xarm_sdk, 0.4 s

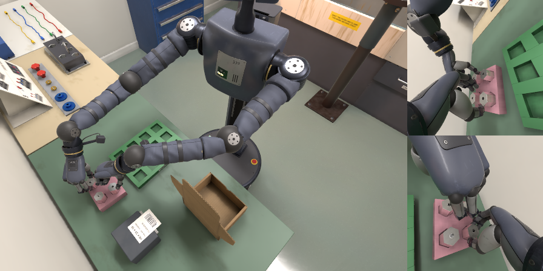R 743 -228 57, 0 0 -100, 80 60 0, 24, tips 15 27 124, 23 67 125, 6 64 124, -10 43 56, -22 42 51. L 703 -143 85, 38 2 -92, -26 96 -9, 44, tips 15 -17 124, 24 -76 125, 6 -76 126, -10 -40 67, -22 -39 60. Base. Camera 789 326 896, -47 -31 -82, -57 82 1
right.set_servo_cartesian([742.8, -228.3, 56.5, -180.0, -0.3, 127.2])
right.set_gripper_position(209)
right.move_thumb(14.7, 26.9, 123.9)
right.move_index(23.4, 67.2, 125.3)
right.move_middle(5.9, 63.9, 124.3)
right.move_ring(-10.3, 43.1, 56.0)
right.move_little(-22.0, 41.8, 50.9)
left.set_servo_cartesian([703.4, -143.3, 84.9, -174.7, 21.9, -162.7])
left.set_gripper_position(389)
left.move_thumb(15.2, -17.4, 124.0)
left.move_index(23.5, -76.2, 125.3)
left.move_middle(6.1, -76.5, 125.8)
left.move_ring(-10.1, -40.2, 66.6)
left.move_little(-21.7, -38.8, 59.9)
base.move(0.0, 0.0, 0.0)

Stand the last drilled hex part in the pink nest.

right.set_servo_cartesian([742.6, -227.3, 55.3, -182.7, 3.3, 128.6])
right.set_gripper_position(86)
right.move_thumb(14.6, 28.1, 123.8)
right.move_index(23.8, 66.2, 125.2)
right.move_middle(6.0, 63.1, 124.3)
right.move_ring(-10.4, 43.4, 55.9)
right.move_little(-21.4, 41.2, 51.7)
left.set_servo_cartesian([703.9, -142.5, 78.6, -174.7, 21.9, -162.7])
left.set_gripper_position(390)
left.move_thumb(15.3, -17.2, 124.0)
left.move_index(23.3, -76.0, 125.1)
left.move_middle(6.1, -76.6, 125.9)
left.move_ring(-10.2, -40.6, 66.2)
left.move_little(-21.4, -38.8, 60.0)
